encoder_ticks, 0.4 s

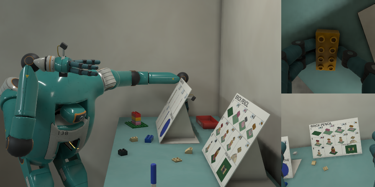R joints 79 31 12 139 64 -88 117, 457 -60 411, 58 81 -7, 80 -58 -12, 126, tips 0 -75 146, 12 74 147, -12 74 147. L joints -36 63 63 71 -96 90 -119, 80 777 20, 0 0 -100, 35 -94 0, 26, tips 0 19 147, 12 -23 147, -12 -24 147. Torso joints 377. Base. Camera 1648 -800 548, -77 62 -17, 63 78 -1
2948,2403,2187,3624,2778,1042,3376,126,0,-75,146,12,74,147,-12,74,147,1633,2766,2760,2860,960,3067,692,26,0,19,147,12,-23,147,-12,-24,147,377,0,0,2048

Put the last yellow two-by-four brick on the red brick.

2948,2403,2187,3624,2778,1042,3376,126,0,-75,146,12,74,147,-12,74,147,1622,2825,2790,2778,981,3097,621,11,0,1,140,12,-7,142,-12,-10,143,377,0,0,2048
